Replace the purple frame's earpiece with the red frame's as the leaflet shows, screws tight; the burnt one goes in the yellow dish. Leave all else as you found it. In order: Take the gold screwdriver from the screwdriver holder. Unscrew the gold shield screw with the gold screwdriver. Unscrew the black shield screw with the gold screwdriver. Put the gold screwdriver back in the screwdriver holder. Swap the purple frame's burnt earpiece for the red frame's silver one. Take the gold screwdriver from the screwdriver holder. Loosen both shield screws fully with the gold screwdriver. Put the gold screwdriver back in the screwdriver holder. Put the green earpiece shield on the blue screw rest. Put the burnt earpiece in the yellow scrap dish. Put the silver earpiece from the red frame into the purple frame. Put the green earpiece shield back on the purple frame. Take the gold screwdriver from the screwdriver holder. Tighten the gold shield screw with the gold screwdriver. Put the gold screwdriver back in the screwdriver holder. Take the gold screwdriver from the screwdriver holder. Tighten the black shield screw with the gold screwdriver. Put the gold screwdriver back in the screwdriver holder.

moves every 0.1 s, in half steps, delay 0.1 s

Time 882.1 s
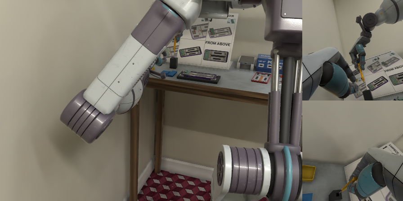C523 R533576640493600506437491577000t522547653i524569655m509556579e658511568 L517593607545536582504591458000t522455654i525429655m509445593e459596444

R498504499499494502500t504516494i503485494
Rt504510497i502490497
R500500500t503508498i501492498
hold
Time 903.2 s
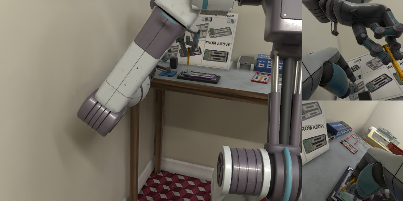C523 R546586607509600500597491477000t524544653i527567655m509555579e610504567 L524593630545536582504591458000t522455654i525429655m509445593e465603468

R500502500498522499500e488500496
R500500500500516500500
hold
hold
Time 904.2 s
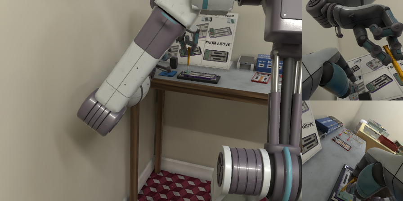C523 R546586607509600499593491464000t524544653i527567655m509555579e607504566 L524593630545536582504591458000t522455654i525429655m509445593e465603468

hold
R497498498
R495500497
hold
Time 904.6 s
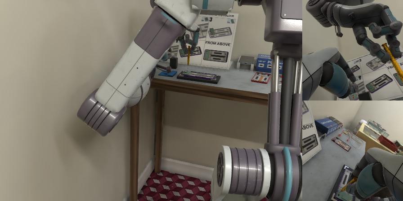C523 R546585607509600499593491464000t524544653i527567655m509555579e607503566 L524593630545536582504591458000t522455654i525429655m509445593e465603468

R498502499
hold
hold
hold
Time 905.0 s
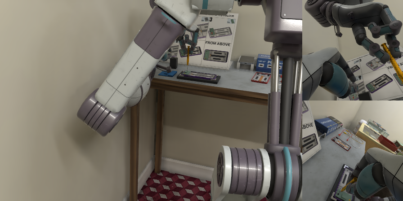C523 R545585607509600499593491464000t524544653i527567655m509555579e607503566 L524593630545536582504591458000t522455654i525429655m509445593e465603468

R498502499
R497504498500498500500
R498504499
R500504500500496500500
R500504500
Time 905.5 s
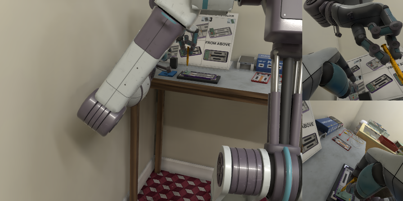C523 R545586606509600499593491465000t524544653i527567655m509555579e607503566 L524593630545536582504591458000t522455654i525429655m509445593e465603468

R501504498500498500500
R500504500500498500500
hold
R500504500
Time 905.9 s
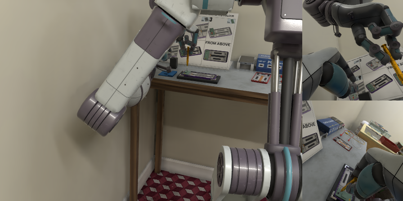C523 R545586606509600499594491467000t524544653i527567655m509555579e607503566 L524593630545536582504591458000t522455654i525429655m509445593e465603468

hold
hold
R503504500500494500500
R503504500500488500500e507504500
R503504500500480500500e510508502
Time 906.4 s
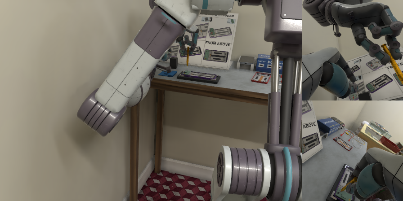C523 R545586606509600500594491468000t524544653i527567655m509555579e607503566 L524593630545536582504591458000t522455654i525429655m509445593e465603468

R503504500500474500500e515506503
R503504500500470500500e520508507
R503504500500468500500e523508506
R503504500500466500500e525512506
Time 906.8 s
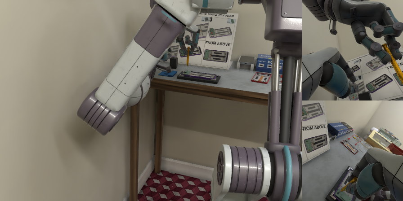C523 R545586606509600501599491488000t524544653i527567655m509555579e612504567 L524593630545536582504591458000t522455654i525429655m509445593e465603468

R504504501500464500500e528512505
R504506501500464500500e530514506
R503504500500466500500e530514506
R503504500500466500500t506518494i501481492e531516505
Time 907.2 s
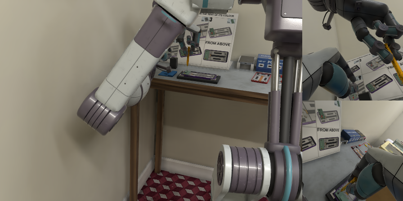C523 R546586606508600503599491511000t524544653i527567655m509555579e617506568 L524593630545536582504591458000t522455654i525429655m509445593e465603468

R502504501500464500500e531518505
R502504501500464500500e534520504
R502506501500466500500e535522502
R504504501500466500500e538522502
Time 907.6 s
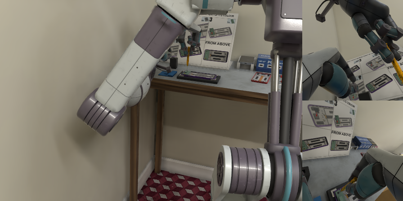C523 R546586606507600505593491537000t526544653i526568655m509555579e623509569 L524594630545536582504591458000t522455654i525429655m509445593e465603468

R504504501502464501500e540526501
R503506502502464501500t502519493i502482492e540524501
R502504501500466500500e538512502
R502504501500466500500t500518494e539508500
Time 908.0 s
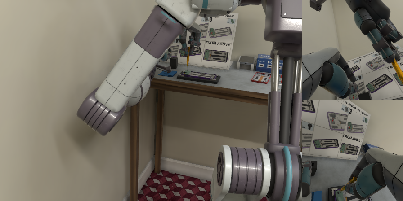C523 R546586606506600507580491559000t528545653i525568655m509555579e632514569 L524593630545536582504591458000t522455654i525429655m509445593e465603468

R503504502500466500500
R503502502502466501500
R502502501500464503500
R502502504499464502500t498517494
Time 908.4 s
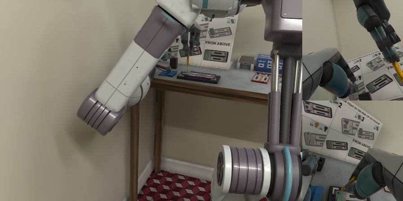C523 R547586607504600508563491577000t528546653i525568655m509555579e639512569 L524593630545536582504591458000t522455654i525429655m509445593e465603468

R502502504500466500500
R503504502500466500500
R503504502499464502500e544492497
R503502502499464502500
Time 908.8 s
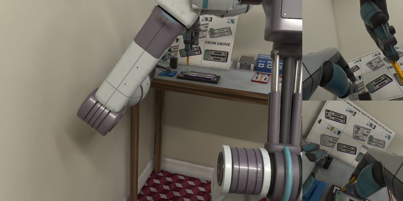C523 R547586607502600509541491591000t527546653i525568655m509555579e647508569 L524593630545536582504591458000t522455654i525429655m509445593e465603468

R503502502500466503500t498516494i504480492
R503504502500466503500
R502504504500464500500
R502504501500464500500
